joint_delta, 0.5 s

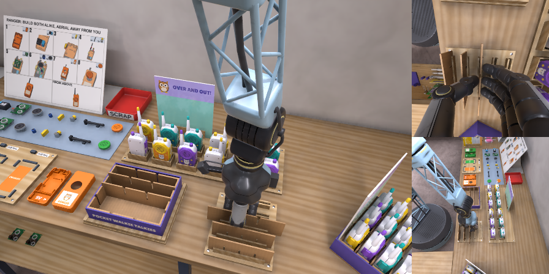R joints 2 48 4 107 -9 25 -19, 694 15 62, 0 -1 -100, 89 46 0, 3, tips 0 -15 176, 30 12 178, 0 12 178, -30 12 178. Torso joints 605. Camera 341 -167 650, 57 48 -67, 66 -75 3

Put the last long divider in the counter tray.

R501492501502501506499497t500521490i500488496m500488495r500488495
